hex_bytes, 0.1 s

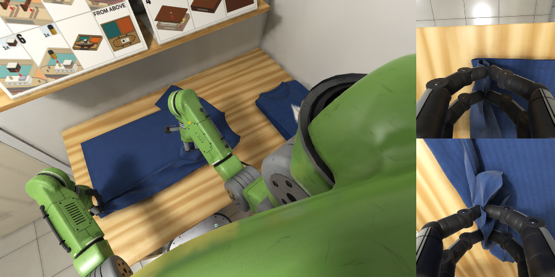R -63 734 354, 4 100 -8, -13 8 99, 0, tips 18 -9 144, 18 6 143, -18 7 143, -18 -7 144. L -422 789 119, 4 100 -8, -46 9 88, 0, tips 19 9 144, 18 -5 143, -18 -9 144, -18 8 144. Base. Camera 1658, 0 89 46, 100 0 0

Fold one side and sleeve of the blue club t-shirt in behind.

8248558468237F0801FFF80080080080080080080080080080080080080283B820820801800FFF800800800800800800800800800800800800800800800
